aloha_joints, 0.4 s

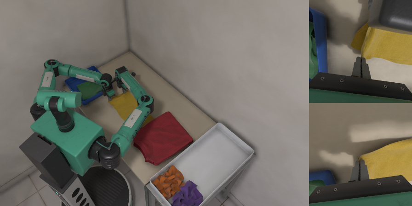R joints 85 -4 -95 60 -92 83 82, 648 121 56, 0 0 -100, -30 -95 -1, 2. L joints 86 42 -97 111 -96 82 -128, 528 166 58, -1 0 -100, -30 -95 0, 2. Torso joints 607. Base. Camera -299 -758 1543, 52 33 -79, 54 -84 0
[1.499, 0.729, -1.692, 1.938, -1.678, 1.437, -2.231, 0.02, 1.487, -0.066, -1.665, 1.054, -1.604, 1.444, 1.436, 0.02, 0.607, 0.000, 0.000, 0.000]

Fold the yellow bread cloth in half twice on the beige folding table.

[1.499, 0.728, -1.693, 1.937, -1.679, 1.437, -2.231, 0.00, 1.478, -0.074, -1.669, 1.038, -1.608, 1.436, 1.430, 0.00, 0.607, 0.000, 0.000, 0.000]
